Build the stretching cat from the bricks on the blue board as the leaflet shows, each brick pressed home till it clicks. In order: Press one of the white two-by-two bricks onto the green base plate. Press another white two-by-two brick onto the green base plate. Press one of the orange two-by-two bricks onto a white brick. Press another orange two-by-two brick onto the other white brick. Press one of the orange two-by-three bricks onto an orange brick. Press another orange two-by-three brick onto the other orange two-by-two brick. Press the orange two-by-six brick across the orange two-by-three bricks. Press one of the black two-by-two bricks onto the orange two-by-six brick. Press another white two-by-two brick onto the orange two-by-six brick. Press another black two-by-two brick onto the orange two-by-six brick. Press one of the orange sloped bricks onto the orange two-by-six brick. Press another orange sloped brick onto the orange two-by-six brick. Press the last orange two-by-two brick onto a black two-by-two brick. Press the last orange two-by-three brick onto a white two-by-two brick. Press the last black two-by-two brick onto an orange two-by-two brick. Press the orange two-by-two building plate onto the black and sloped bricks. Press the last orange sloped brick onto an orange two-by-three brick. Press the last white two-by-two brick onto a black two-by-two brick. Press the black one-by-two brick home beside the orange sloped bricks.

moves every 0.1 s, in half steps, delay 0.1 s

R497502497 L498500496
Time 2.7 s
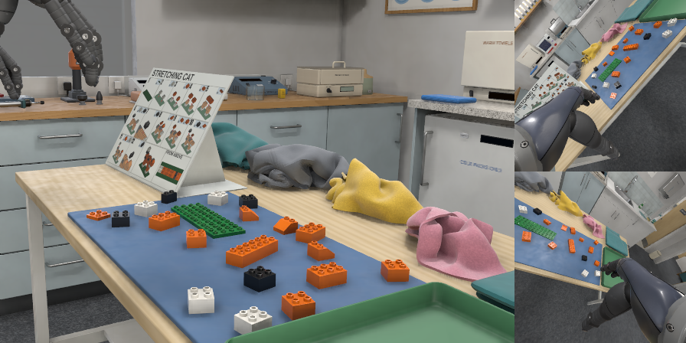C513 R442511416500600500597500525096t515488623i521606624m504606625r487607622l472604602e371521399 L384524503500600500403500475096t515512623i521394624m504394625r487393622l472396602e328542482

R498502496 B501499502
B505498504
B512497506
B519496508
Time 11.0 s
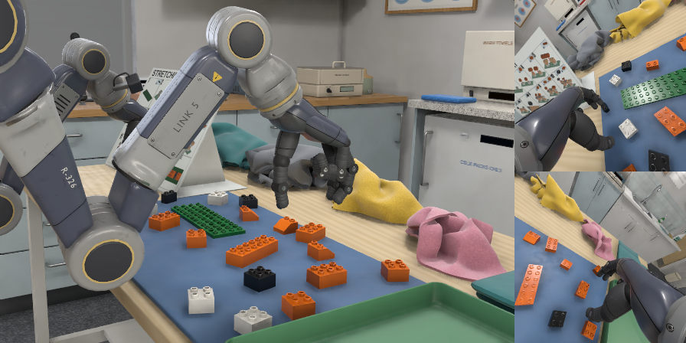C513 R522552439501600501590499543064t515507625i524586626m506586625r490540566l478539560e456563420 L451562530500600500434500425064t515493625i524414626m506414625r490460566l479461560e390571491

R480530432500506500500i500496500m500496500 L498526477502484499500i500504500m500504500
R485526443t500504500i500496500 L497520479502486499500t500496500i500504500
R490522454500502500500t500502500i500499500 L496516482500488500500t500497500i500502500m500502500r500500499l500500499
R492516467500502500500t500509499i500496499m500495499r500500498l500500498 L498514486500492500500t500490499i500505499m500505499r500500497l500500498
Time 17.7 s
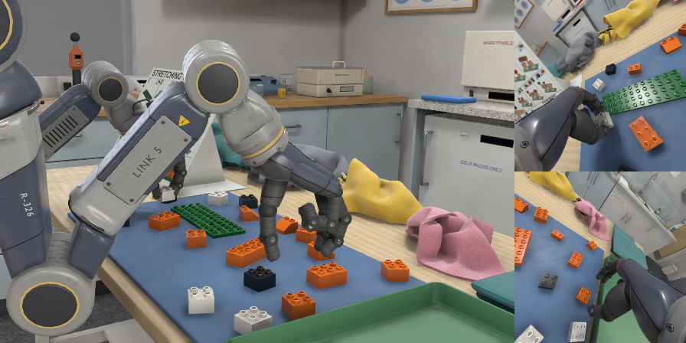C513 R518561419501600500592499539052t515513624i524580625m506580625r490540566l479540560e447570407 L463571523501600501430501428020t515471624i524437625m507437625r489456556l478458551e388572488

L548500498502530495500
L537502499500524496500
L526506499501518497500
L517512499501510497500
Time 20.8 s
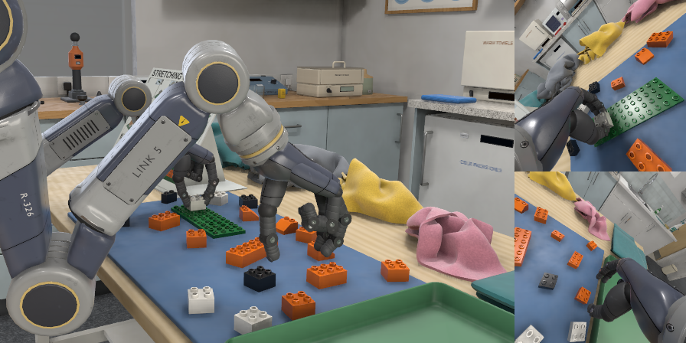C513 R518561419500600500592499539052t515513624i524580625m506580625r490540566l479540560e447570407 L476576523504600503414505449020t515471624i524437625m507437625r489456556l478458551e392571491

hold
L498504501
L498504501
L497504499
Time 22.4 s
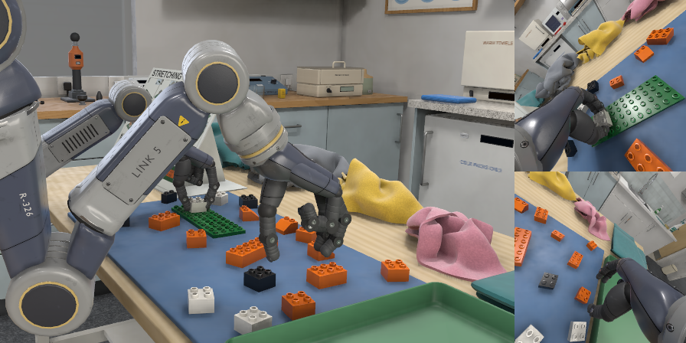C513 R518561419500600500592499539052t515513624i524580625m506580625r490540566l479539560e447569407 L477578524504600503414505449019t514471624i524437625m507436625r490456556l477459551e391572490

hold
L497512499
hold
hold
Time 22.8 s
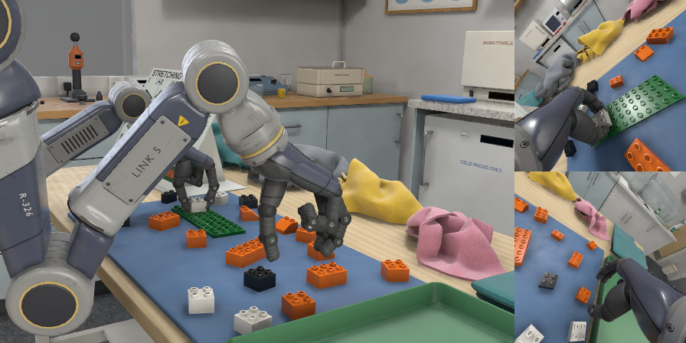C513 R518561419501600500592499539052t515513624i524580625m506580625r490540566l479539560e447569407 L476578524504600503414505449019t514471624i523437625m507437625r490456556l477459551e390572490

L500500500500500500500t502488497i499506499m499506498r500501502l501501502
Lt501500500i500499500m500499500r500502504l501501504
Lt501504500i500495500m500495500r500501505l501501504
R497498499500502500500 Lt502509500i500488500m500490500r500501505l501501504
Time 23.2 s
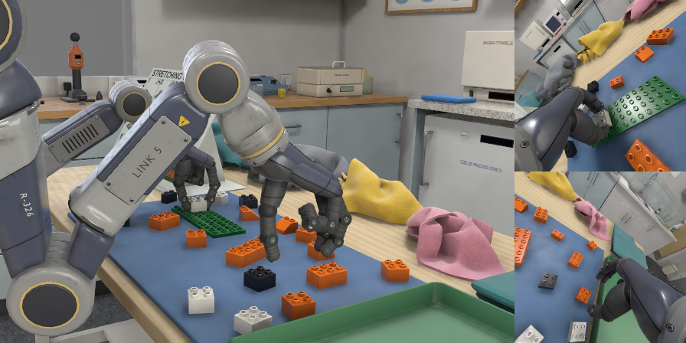C513 R518561419500600500592500539052t515513624i524580625m506580625r490540566l479539560e447570407 L477578524504600503414506449023t513473624i524436625m507434625r490458559l477460554e391572490

Lr500501505l501501504
Li500495500
Lm500499500r500501502
Lr500501501l501500501
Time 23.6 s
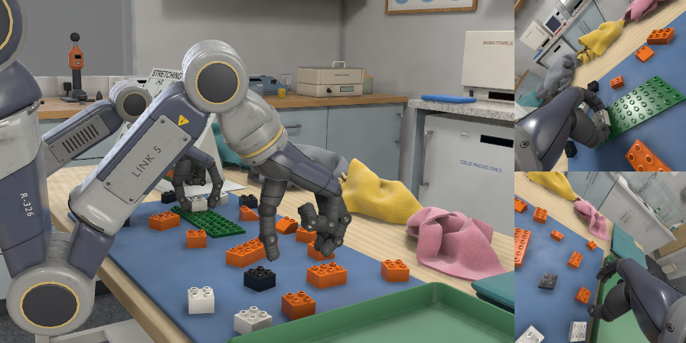C513 R518561419500600500593500538052t515513624i524580625m506580625r490540566l479539560e447570407 L477578524504600503414505449035t514476623i523426625m507425625r490459565l478461559e391572490

L497502497
L496500495498500501500r500500501
L494494496497500503500
L496482500495502504500
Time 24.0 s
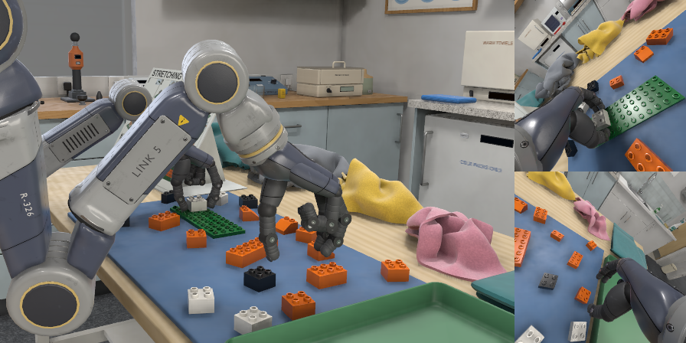C513 R518561419500600500593500538052t515513624i524580625m506580625r490540566l479539560e447570407 L476577523503600502414504449039t514479624i524426625m507425625r490460566l478461560e391571490

L497474503497502503500t501501500
L499476503499502503500
L498484501
L497494499498500501500t500499500
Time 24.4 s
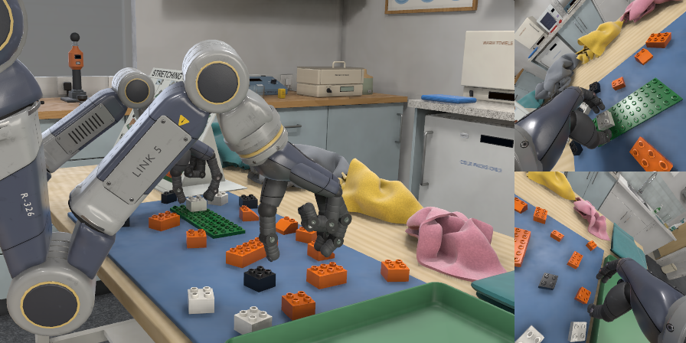C513 R518561419500600500593500538052t515513624i524580625m506580625r490540566l479540560e447570407 L476573524500600500413500450041t515481624i524426625m507425625r490460566l479461560e395570493

L497498499
hold
Lt500495500i500505500m500505500
hold
Lt500496500i500505500m500505500
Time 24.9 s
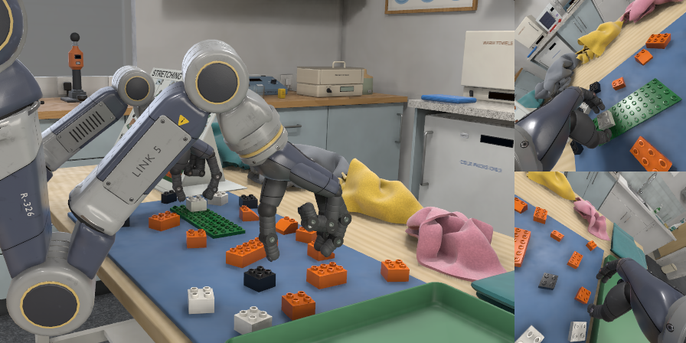C513 R518561419500600500593500538052t515513624i524580625m506580625r490540566l479540560e447570407 L476573524500600500413500450038t515479624i524427625m507426625r490460566l479461560e396570493

Lt500496500i500505500m500505500
Li500505500m500505500
Lt500496500i500505500m500505500
Lt500496500i500505500m500505500
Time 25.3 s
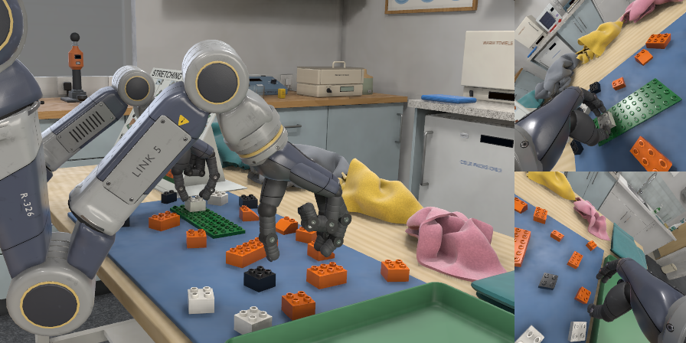C513 R518561419500600500593500538052t515513624i524580625m506580625r490540566l479539560e447570407 L476573524500600500413500450025t515474624i524434625m507434625r490460566l478461560e396570493

Lt500496500i500505500m500505500
Lt500496500i500505500m500505500
Lt500496500i500506500m500506500
Lt500496500i500506500m500506500
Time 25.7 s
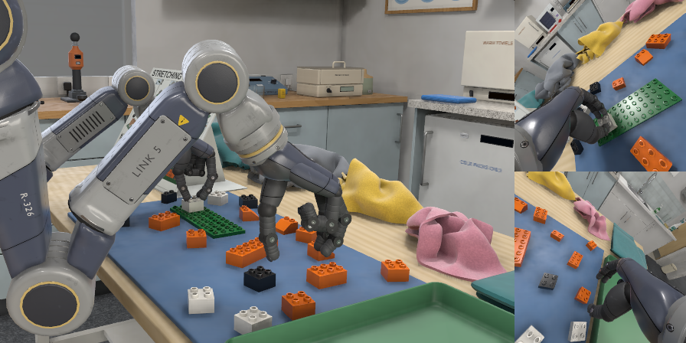C513 R518561419500600500593500538052t515513624i524580625m506580625r490540566l479539560e447569407 L476573524500600500413500450016t515470624i524439626m507439626r490460566l478461560e396570493

Lt500496500i500506500m500504500
Lt500496500i500506499m500499499
Lt500495500
Lt500495500
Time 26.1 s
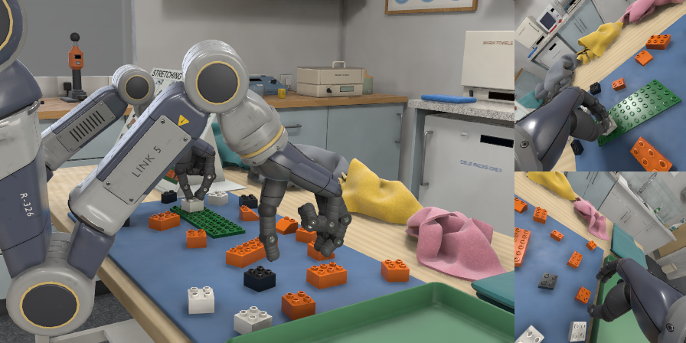C513 R518561419500600500593500538052t515513624i524580625m506580625r490540566l479539560e447569407 L476572524500600500413500450006t515466624i524446626m507444626r490460566l478461560e396570494

L498498501t500495500
L498490501t500495500
L500488500t500509500i500487501m500494500
Lt500519500i500481501m500486501
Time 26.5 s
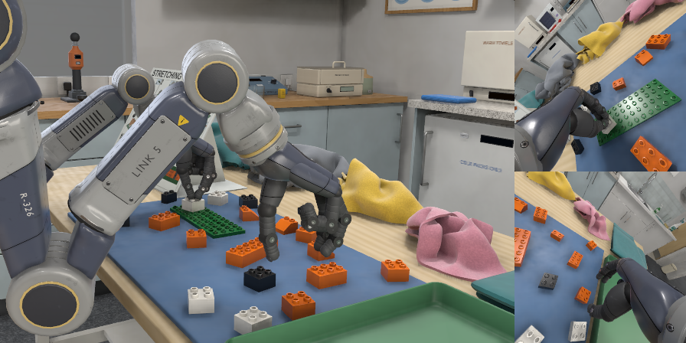C513 R518561419500600500593500538052t515513624i524580625m506580625r490540566l479539560e447570407 L476572524500600500413499450000t515460625i524449625m507442625r490460566l478461560e396570494

Lt500521500i501478501m500484501
Li500487500
hold
hold
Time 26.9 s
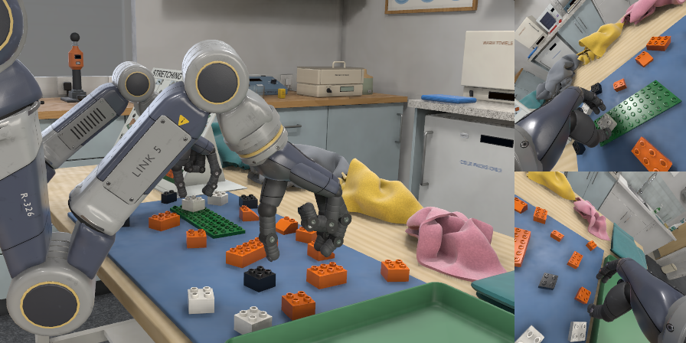C513 R518561419500600500593500538052t515513624i524580625m506580625r490540566l479540560e447570407 L476571524500600500413500450039t515480625i525426626m507426626r490460566l479461560e397570494

hold
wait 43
L497502499
L495508498502496499500
L493512499502492499500
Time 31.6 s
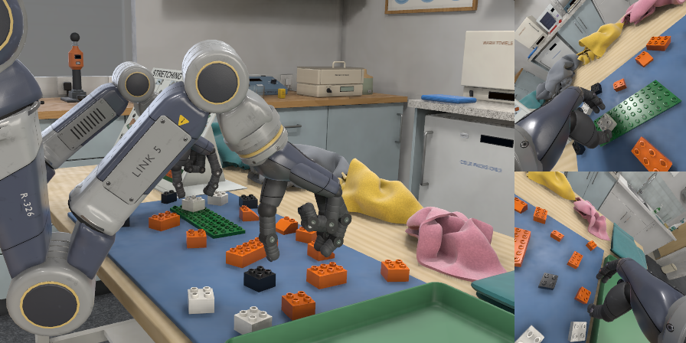C513 R518561419500600500593500538052t515513624i524580625m506580625r490540566l479540560e447570407 L476571524500600500413500450042t515482625i524425626m507425626r490460566l479461560e397570494

L491516500500490500500
L494518501500492500500
L496514500500494500500
L496506500500496500500
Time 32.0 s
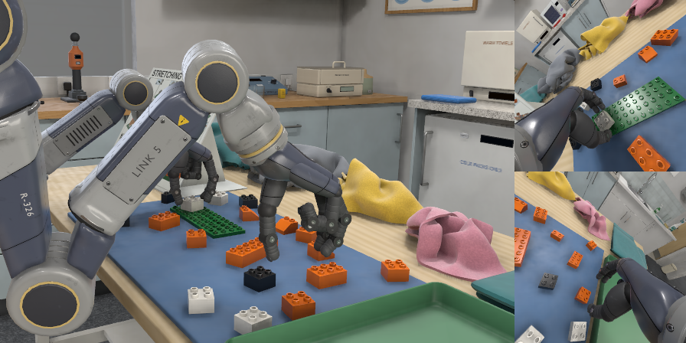C513 R518561419500600500593500538052t515513624i524580625m506580625r490540566l479540560e447570407 L475575524500600500417500444042t515482625i524425626m507425626r490460566l479461560e394571492

hold
hold
Lt500493500i500506500m500506500
Li500507500
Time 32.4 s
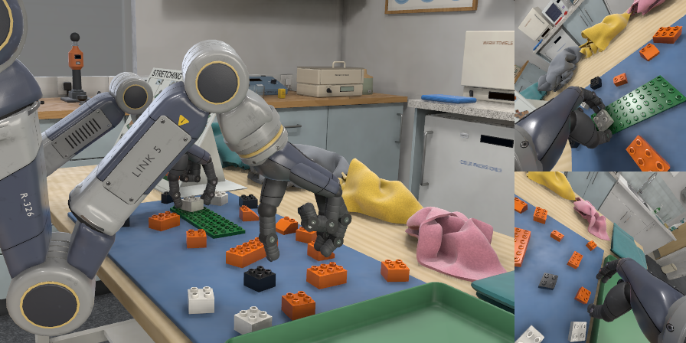C513 R518561419500600500593500538052t515513624i524580625m506580625r490540566l479539560e447570407 L474576524500600500418500443042t515482625i524425626m507425626r490460566l478461560e393571491

Lt500493500i500507500m500506500
Lt500494499i500507499m500506499
Li500507499m500506499
Lt500495500i499507500m500506500
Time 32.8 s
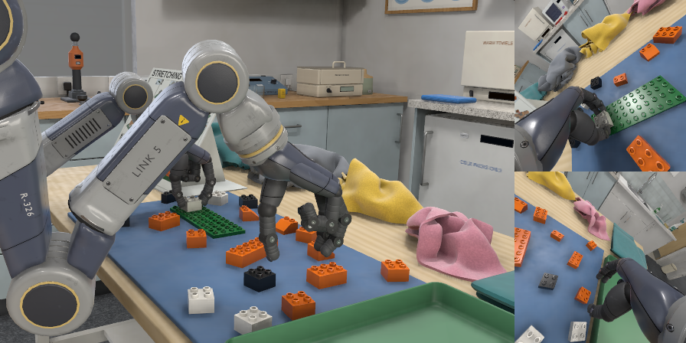C513 R518561419500600500593500538052t515513624i524580625m506580625r490540566l479539560e447569407 L474576524500600500418500443027t515475625i524433626m507432626r490460566l478461560e393571491

Li499506500m499506500
L497504499t500500499i499507500m499506500
Lt500500499i500503499m500507499
Lt501488498i499506498m500505498r500500499
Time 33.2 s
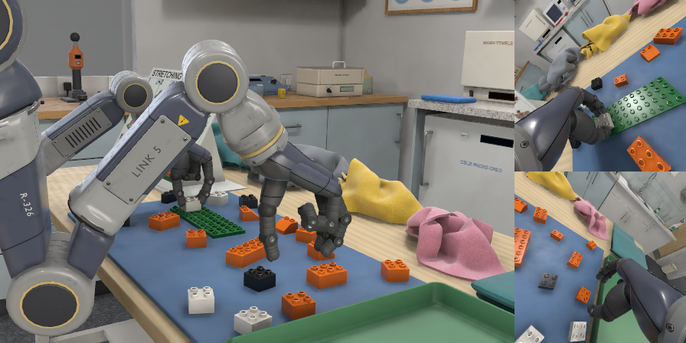C513 R518561419500600500593500538052t515513624i524580625m506580625r490540566l479539560e447569407 L474575524500600500418501443024t515476625i524438626m506437626r490460566l478461560e393571491

Lt502474494i498511496m500509496r500500497l501500498
L497502499t504464488i497516494m499514493
L499494498t504464485i497518493m499516492r500500497l501500497
L500486496t504464485r500500497
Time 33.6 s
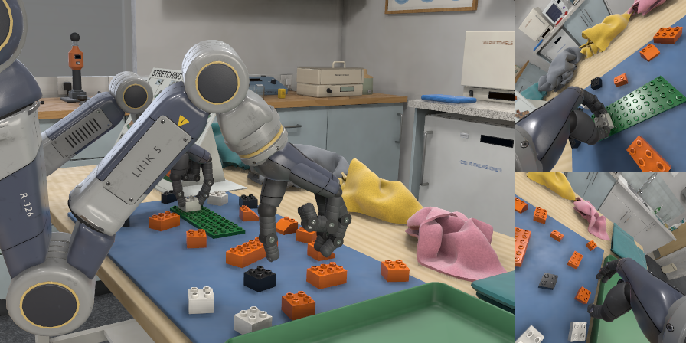C513 R518561419500600500593500538052t515513624i524580625m506580625r490540566l479539560e447570407 L474575524500600500418500443020t515473625i523439626m507438626r490460564l479461558e393571491

L506486493500502500500t504465486r500500497l501500497
L514494492500504500500t504466486r500500497
L511502495500504500500r500500497l500500498
L504504498m498517492r500499497l500500498
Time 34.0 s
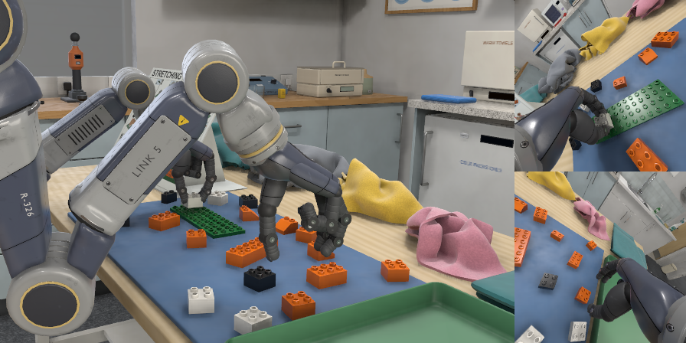C513 R518561419500600500593500538052t515513624i524580625m506580625r490540566l479540560e447570407 L476574523500600500417500444019t514472625i523439626m507438626r490460560l480461555e395570493

hold
L497500499r500499498l500499498
hold
hold
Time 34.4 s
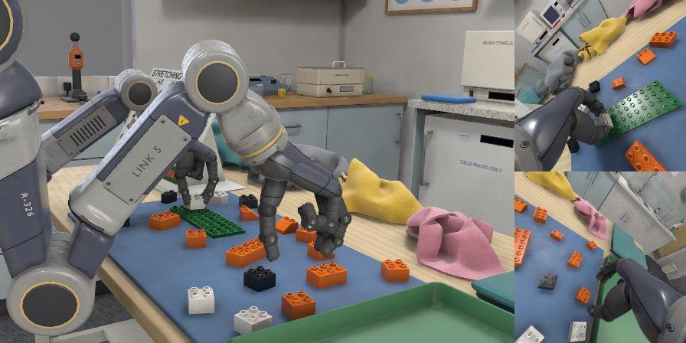C513 R518561419500600500593500538052t515513624i524580625m506580625r490540566l479540560e447570407 L477574523500600500417500445019t514472625i523439626m507438626r490459557l479460552e395570493

Lr499499499l500499499
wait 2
L497502499503500497500r500498499l500499500
L497502499504502494500
L497502499502502495500
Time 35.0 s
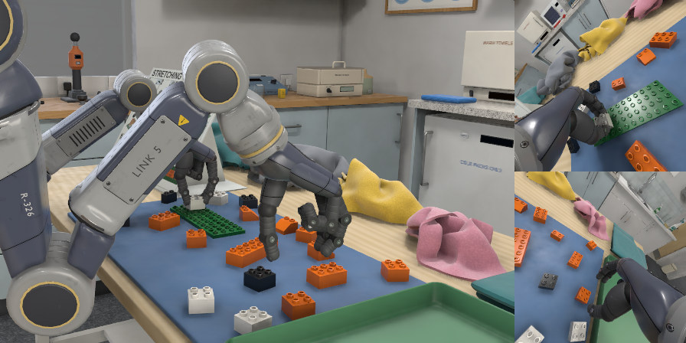C513 R518561419500600500593500538052t515513624i524580625m506580625r490540566l479540560e447570407 L477575523501600501417501445019t514472625i523439626m507438626r490458556l478459551e394571492

L497502499503502497500
hold
hold
hold
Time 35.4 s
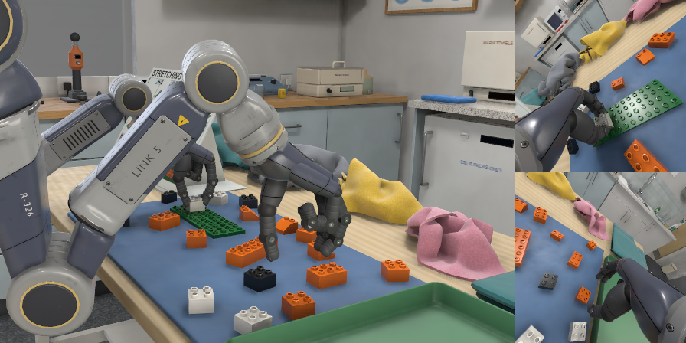C513 R518561419500600500593500538052t515513624i524580625m506580625r490540566l479540560e447570407 L476575523503600503416504446019t514472625i523439626m507438626r490457555l478458551e392571491

L499498498499500498500
hold
hold
L498502501
L500506500
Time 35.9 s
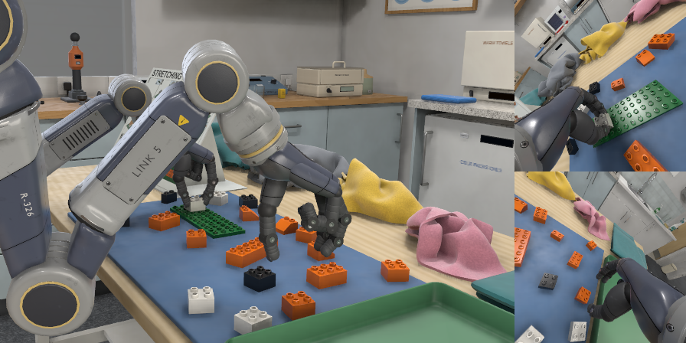C513 R518561419500600500593500538052t515513624i524580625m506580625r490540566l479540560e447570407 L477575523504600502416505446019t514472625i523439626m507438626r490457555l478458551e392571490

L500508500
L497510499t504465486i498519493
L497512499
L497514499
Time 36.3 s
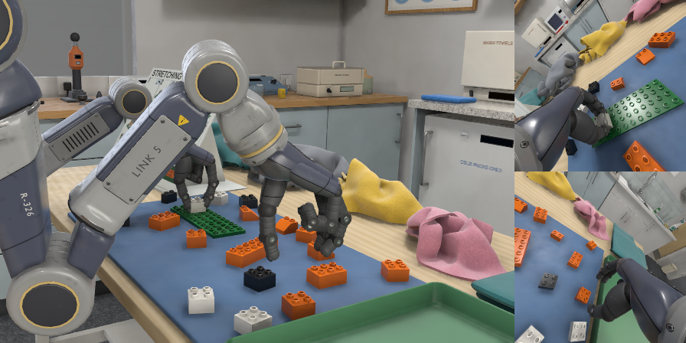C513 R518561419500600500593500538052t515513624i524580625m506580625r490540566l479539560e447569407 L477576523504600502416505446019t514472625i523439626m507438626r490457555l478458551e391571490

L497512497m499517492
Lt505464486
hold
Li495520493m498518492
L498500501500500500500
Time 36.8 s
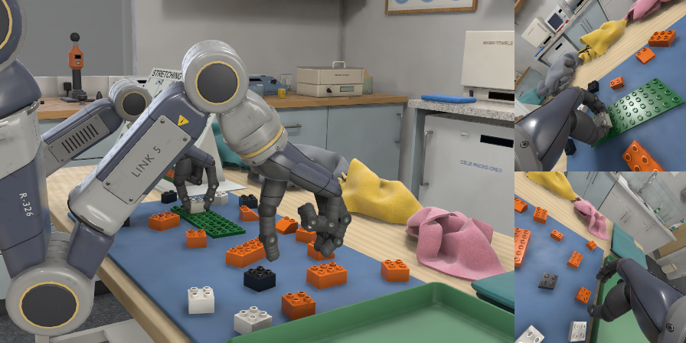C513 R518561419500600500593500538052t515513624i524580625m506580625r490540566l479539560e447569407 L477577523504600502416505446019t514472625i525439626m508438626r490457555l478458551e391571490

Lt505464485i496520492
hold
L497500499t505463485
Li497520492
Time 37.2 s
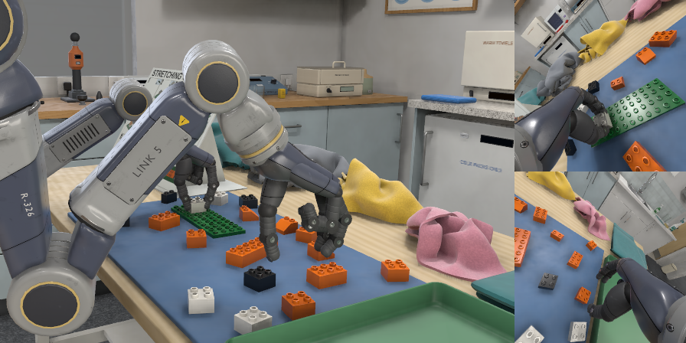C513 R518561419500600500593500538052t515513624i524580625m506580625r490540566l479539560e447570407 L477577523504600502416505446019t514472625i524439626m508438626r490457555l478458551e391571490

L497498499
hold
Lm498519491
hold
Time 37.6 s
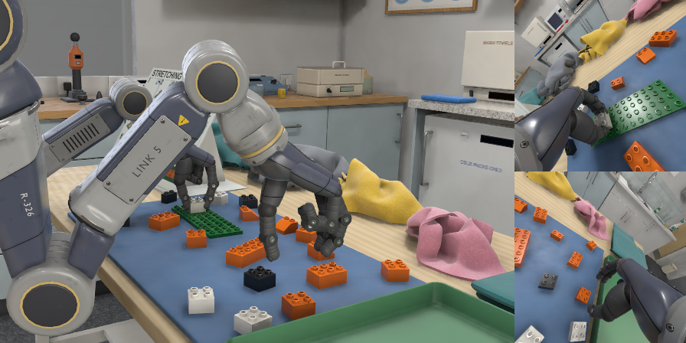C513 R518561419500600500593500538052t515513624i524580625m506580625r490540566l479539560e447570407 L477577523504600502416505446019t513472625i525440626m508438626r490457555l478458551e391571490

Lt506464486m497518491
Lt505474491i497511495m497512494r500501502l501501502
Lt504494498i500495499m498499498r500503506l501502505
Lt504508499i500488499m500488499r500501507l501501506
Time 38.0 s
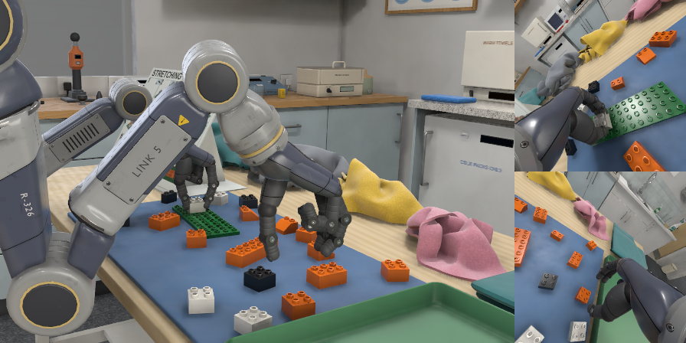C513 R518561419500600500593500538052t515513624i524580625m506580625r490540566l479539560e447570407 L477577523504600502416505446019t512472625i525439626m508437626r490457557l478459552e391571490

Lt503510500i500487500m500488500r500502508l501501505
Li499491500m499492500r500501505l501501504
Lt500504500
Lm499500500
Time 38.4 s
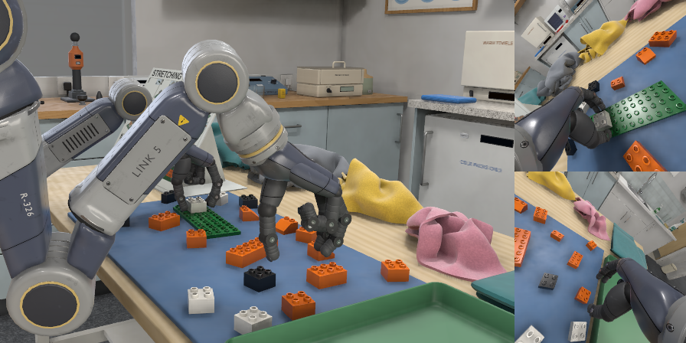C513 R518561419500600500593500538052t515513624i524580625m506580625r490540566l479540560e447570407 L477577523504600502416505446042t515482624i524425625m507425625r490460566l479461559e391571490

hold
L497498499
L496494500
L496484500501502502500
L496474500499502503500
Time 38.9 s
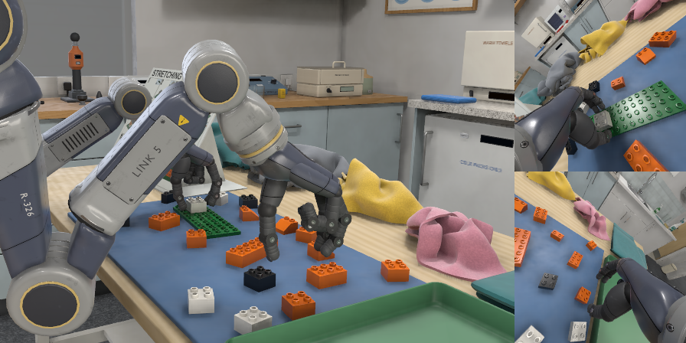C513 R518561419500600500593500538052t515513624i524580625m506580625r490540566l479540560e447570407 L476576523504600502416505446042t515482624i524425625m506425625r490460566l479461560e391571490

L496476500497504503500
L496482502498506505500
L495488502498504505500
L496494500498502505500
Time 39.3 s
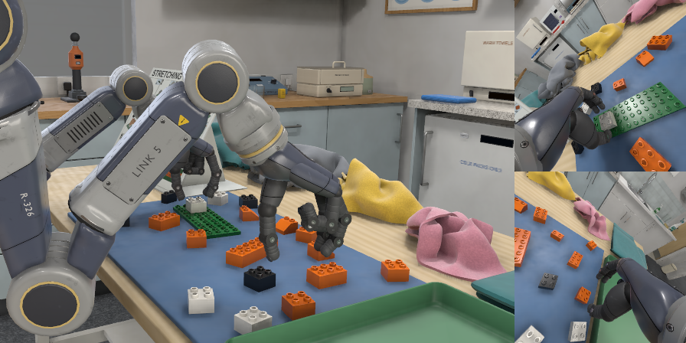C513 R518561419500600500593500538052t515513624i524580625m506580625r490540566l479540560e447570407 L476572524501600501414501449042t515482624i524425625m506425625r490460566l479461560e395570493

L498496501
L498498501
hold
hold
